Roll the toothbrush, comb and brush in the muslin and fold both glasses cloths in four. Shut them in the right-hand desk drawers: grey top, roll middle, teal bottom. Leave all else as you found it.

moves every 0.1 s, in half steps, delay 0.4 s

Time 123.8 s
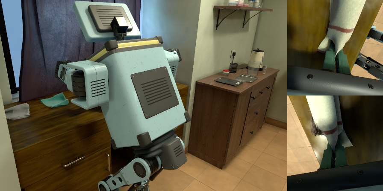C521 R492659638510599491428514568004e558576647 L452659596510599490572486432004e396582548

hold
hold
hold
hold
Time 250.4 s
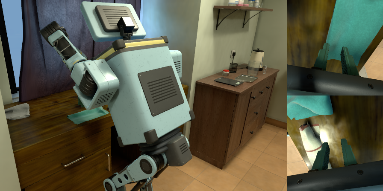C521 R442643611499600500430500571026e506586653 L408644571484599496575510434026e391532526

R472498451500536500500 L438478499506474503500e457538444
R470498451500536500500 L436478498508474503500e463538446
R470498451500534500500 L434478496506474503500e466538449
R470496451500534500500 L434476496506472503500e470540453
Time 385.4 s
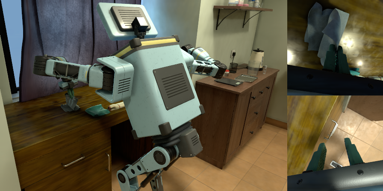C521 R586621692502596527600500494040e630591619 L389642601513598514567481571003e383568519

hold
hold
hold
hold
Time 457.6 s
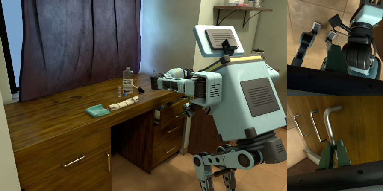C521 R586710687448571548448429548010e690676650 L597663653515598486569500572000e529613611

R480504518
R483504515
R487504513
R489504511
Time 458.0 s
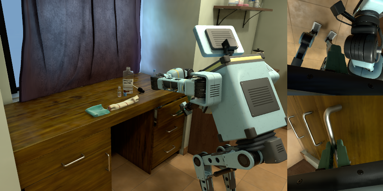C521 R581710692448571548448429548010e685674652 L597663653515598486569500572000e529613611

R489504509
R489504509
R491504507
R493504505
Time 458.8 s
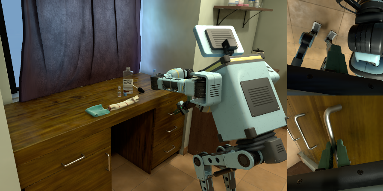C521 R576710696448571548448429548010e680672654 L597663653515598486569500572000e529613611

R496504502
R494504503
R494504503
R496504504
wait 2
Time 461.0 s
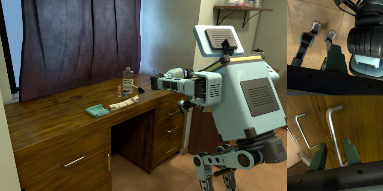C521 R578708694448571548448429548036e683673653 L597663653515598485569500572000e529613611

R502496496
hold
hold
B499499500
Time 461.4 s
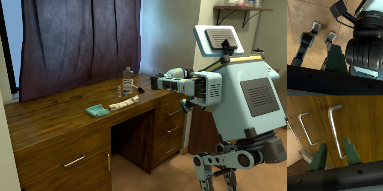C521 R581704691448571548448429548036e686674653 L597663653515598485569500572000e529613611

B492495500
L502500500 B479488500
B468482500
B467481500
B476486500
hold
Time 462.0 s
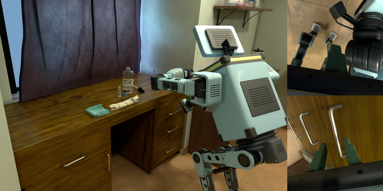C521 R585704689448571548448429548036e689674651 L600663651516598485569500573000e533613609

L494504503
hold
hold
hold
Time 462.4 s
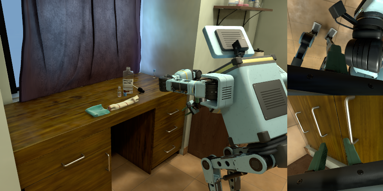C521 R596703682448570548449429548036e700674644 L612662644515598486569500572000e543613603

hold
hold
R500502500 L500502500
R500512500e500512498 L500510500e502530500
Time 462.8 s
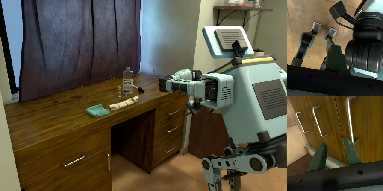C521 R595704683448570548448429548036e699674645 L610663645515598486569500572000e543613603

R500528498e498528496 L500526500e504560500
R500542498e499542494 L500540500e504578502
R500550500500500500500e499548494 L500550500e504582502
R500552500e498550496 L500554500498500500500e504580502
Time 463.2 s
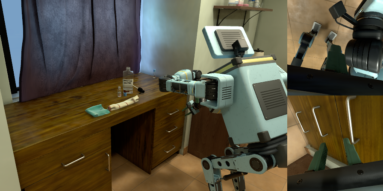C521 R595705683448570548448429548036e699675645 L610664645515598486569500572000e543616603

R500546500e500548498 L500548500e502572504
R500540500500500500500e498548500 L500542502500500500500e501564506
R500540502e498548502 L500540500e499562506
R500540502e498548502 L500540500e499562508
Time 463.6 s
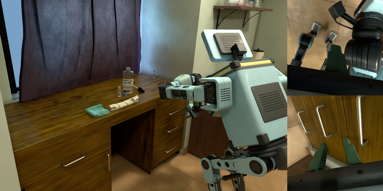C521 R595715682448571548448430548036e699684643 L611674645516598485569500572000e544633603

R500538500e500550502 L500538500e501562508
R500540500e500550502 L500540500e501564508
R500540500e498550502 L500540500e501564510
R500538502e498552502 L500538500e503566510
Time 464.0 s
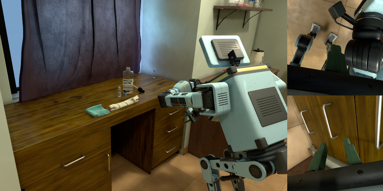C521 R595723683448571548448430548036e699695644 L610682645516598485569500572000e544647605

R500530502e498552502 L500532500e503564512
R500520502e496546504 L500520500e505554512
R498504500 L500506500502500500500e505532508
Le504512502
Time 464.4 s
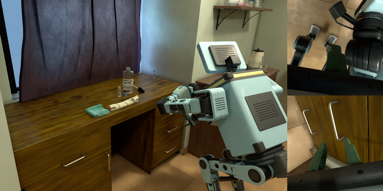C521 R595733683448571548448430548036e698706644 L610692645516598485569500572000e544661607

hold
R502504500500500500500
hold
R498506502 L498500500500500500540
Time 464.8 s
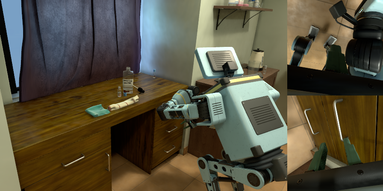C521 R595734683448571548448429548036e697712645 L610694645516598486569499572000e545668608

R483516511 L486492501504498498540e481482490
R470524517 L474484502508498497540e462464481
R466530521 L470480501508498495538e456458474
R466532521 L472480500509498493500e458460472
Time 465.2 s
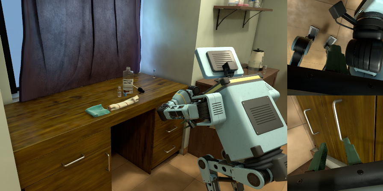C521 R595735683448571548448429548036e697712644 L610694645516598486569499572000e545668608

R466532523 L472480500509498493500e458462470
R466532521 L470482499510496495500e461466468
R468532521 L472482500510496495500e469476467
R470528519 L474482498508498495500
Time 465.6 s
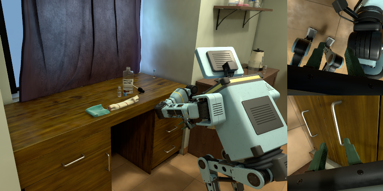C521 R589740687448571548448429548036e691710645 L605690645519598491568494573058e536660603

R481516510
L496498500
R500500500500500502500 L500500502
hold
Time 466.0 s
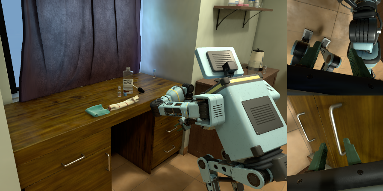C521 R581747692448571548448429548036e684707646 L599686645523597499566485574060e529655597

hold
hold
hold
R500502498
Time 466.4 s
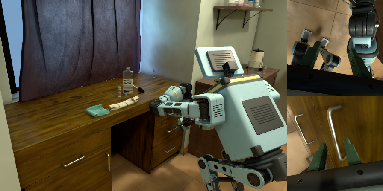C521 R580748692448570548449429548036e683707646 L598685645524597500566484574060e529655596

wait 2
R498502502
R493508505
R489512509
R487516513
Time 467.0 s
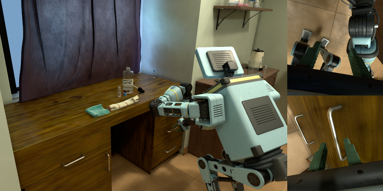C521 R580748692448570548449429548036e683707646 L598685645524597500566484574060e529655596

R487518515
R489518513
R489516511
R493510507
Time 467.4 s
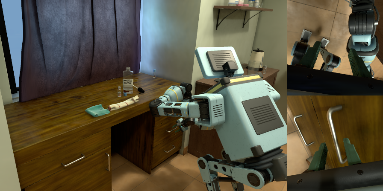C521 R578751694448570548449429548036e681706647 L598685645524597500566484574060e529655596

hold
hold
R500500500500500500464
hold
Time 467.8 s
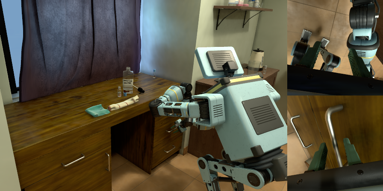C521 R576754696448570548449429548036e677704647 L598685645524597500566484574060e529655596

hold
hold
hold
hold
hold
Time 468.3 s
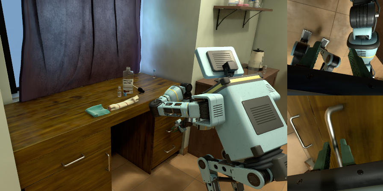C521 R575754697447570548449429548010e677704647 L598685645524597500566484574060e529655596

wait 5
R507502493
R513502487
R520502480
R526502474 L500500498
R529502470
R529504470
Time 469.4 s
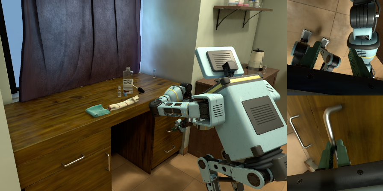C521 R577754696447570548449429548010e679705647 L598685645524597500566484574060e529655596

R529502472
R529502472
R527502470
R527502470
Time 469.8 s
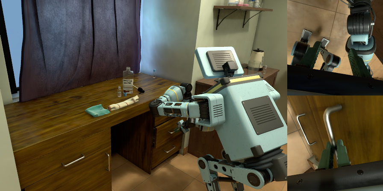C521 R582754691448570548449429548010e686709644 L598685644524597500566484574060e529655596

R527502470
R527502470
R527502470
R527502470
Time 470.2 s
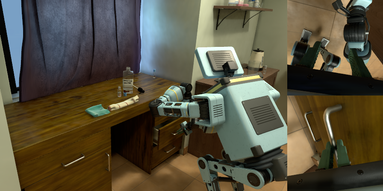C521 R589754684448570548449429548010e693712641 L598685645524597500566484574060e529655596

R527502470
R527502470
R527504470
R527504470
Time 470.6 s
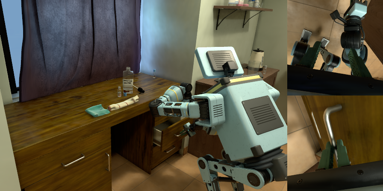C521 R595754679448570548449429548010e699714637 L598685645524597500566484574060e529655596

R529504470
R529504468
R529504468
R527504470
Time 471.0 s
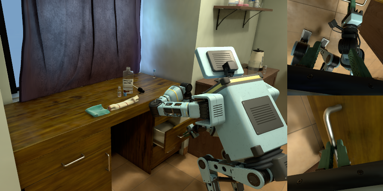C521 R600754673447570548449429548010e705715634 L598685644524597500566484574060e529655596

R527504470
R527504468
R527504468
R529506468
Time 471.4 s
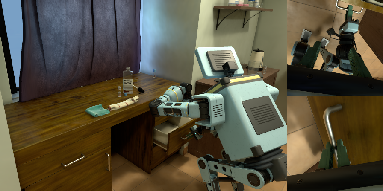C521 R606754668447570548449429548010e712716630 L598685644524597500566484574060e529655596

R529504468
R529504468
R527504470
R527504470
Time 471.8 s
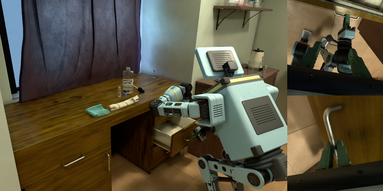C521 R613754662447570548449429548010e718717627 L598685644524597500566484574060e529655596

R527504470
R529506470
R527506470e525496488
R527506470
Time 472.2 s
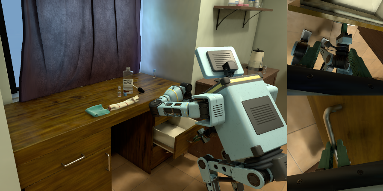C521 R618754657447570548449428548010e724716623 L598685644524597500566484574060e529655596

R527506470
R527506470
R524506474
R520506478
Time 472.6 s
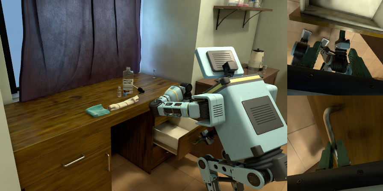C521 R624754651447570549449428548010e730715620 L598686644524597500566484574060e529655596

R511506487
hold
hold
R500506496498500498526
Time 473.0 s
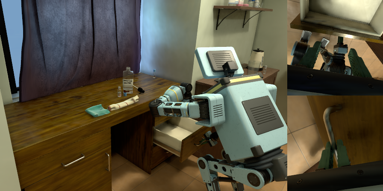C521 R629754646447570549449428548010e735714617 L598685644524597500566484574060e529655596

hold
hold
hold
hold
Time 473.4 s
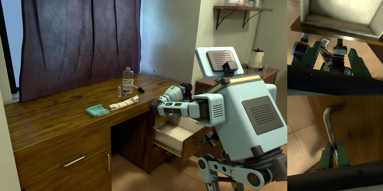C521 R630754645447570549449428548011e736714616 L598685644524597500566484574060e529655596

hold
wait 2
R509486493
R517474485
R522472482
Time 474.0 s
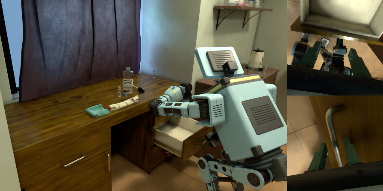C521 R630755645448571548448429548036e735714616 L598685644524597500566484574060e529655596

R518470481
R507452493496500498500
R498436504493500493500
R489426509493500491500
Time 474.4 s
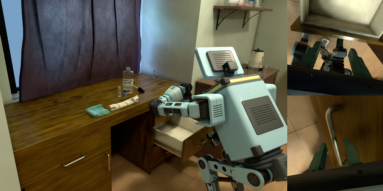C521 R633749642448571548448429548036e738713615 L598685644524597500566484574060e529655596

R485426511493500491500
R480432518493502493500
R476442524495502493500
R474446526495500493500e427512530
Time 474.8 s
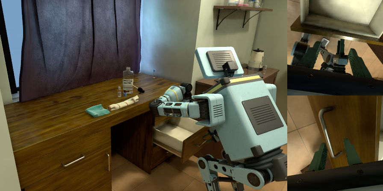C521 R633738642451574545446433551036e735714616 L598685644524597500566484574060e529655596

R473448528495500493500
R473448528495500493500
R474454526494500495500
R483472515
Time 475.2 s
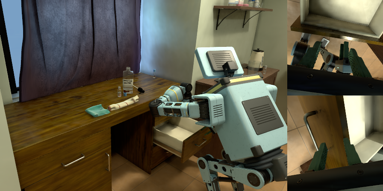C521 R628724647455579542443438554036e721717620 L598685644524597500566484574060e529655596

R495490506
L500500500
hold
R498498500
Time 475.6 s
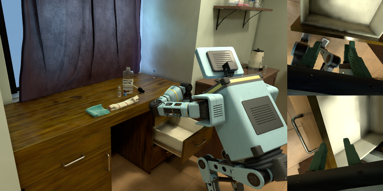C521 R623715651457582539441442556036e707718625 L598685644524597500566484574060e529655596

R498490498e498490504 L500492502e504500498
R498478498e499476506 L500478502502500500500e508494497
R500464500502500500500e503460506 L502462500e513482493
R500454500e501452506 L500452500e515472493
R500448500e499448506 L500446500e515466493
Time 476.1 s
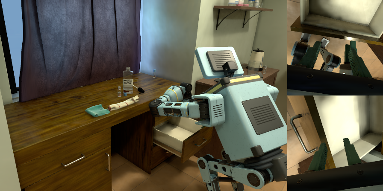C521 R623715651457582539441442556036e707717626 L598685645524597500566484574060e529655596

R500450500e499450506 L500450500e513464493
R500456500e504452504 L500458500e511464493
R500460500e506452503 L500462500e511466491
R500462500e508452503 L500462500e511466491
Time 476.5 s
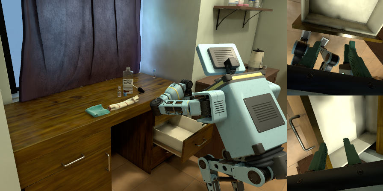C521 R623706651457581540441442556036e707708627 L598676645524597501566483574060e532649595

R500462500e506452503 L500460500e511464493
R500462500e506454503 L500462500e509466493
R500462500e504454502 L500462502e511466493
R500460500e504454504 L500462500e510468495
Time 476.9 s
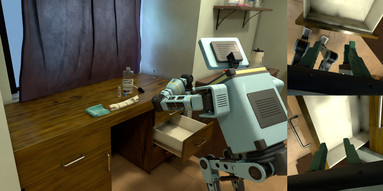C521 R623696651457581540441442556036e708697628 L598667645524597501566483574060e535642593

R500460500e503454506 L500460500e510470495
R500466500e505456507 L500464500e512472495
R500476500e512458503 L500474502e511478493
R500488498498500500500e510472503 L500490500498500500500e510494495
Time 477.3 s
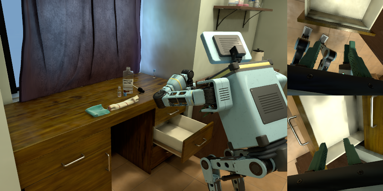C521 R623688651457581540441442556036e709687629 L598658645524597501566483574060e537634592

hold
hold
hold
R500498502
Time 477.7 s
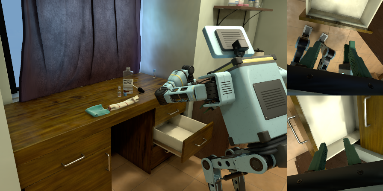C521 R623681651457581539441442556036e710679630 L598652645524597500566484574060e539630591

hold
B500502501
B500505503
B500510505
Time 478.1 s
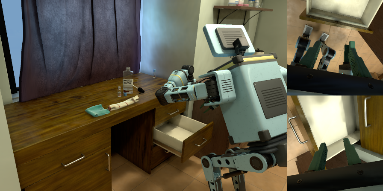C521 R623681651457582539441442556036e710679630 L598652645524597500566484574060e540631591

B500514508
B500519511
B500523513
B500526515
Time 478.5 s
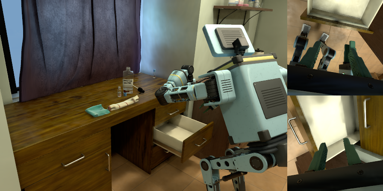C521 R620681650457582538440442556036e708679629 L595652643523597500565484574060e538631589

B499529517
B499532519
B499535520
B499537521
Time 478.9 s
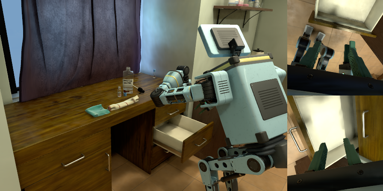C521 R609681644456582537438442553036e697679626 L584652636524597501562484577060e528630579

B499538521
B499538521
B499538522
B499537522
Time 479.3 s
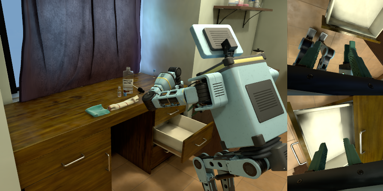C521 R591681633453582534435442550036e680679620 L567652623523597503558484580060e514630564

B499536521
B500535520
B500533519
B499530517
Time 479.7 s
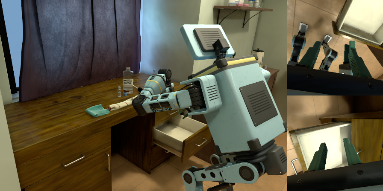C521 R572681619451582531432442545036e662679613 L548652608523597504552484584060e500630545

B499526515
B500522513
B500519511
B500515509
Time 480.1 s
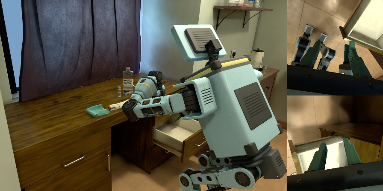C521 R555681605450582528429442541036e646679605 L532652593523597506547484587060e488631529

B500510506
B500506503
B502504501
B508507502
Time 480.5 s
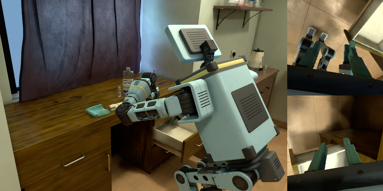C521 R546681598449582527428442539036e637679600 L524652585523597506544484588060e482631518

R500500500 B518514504
B528522506
B536528508
B540532509
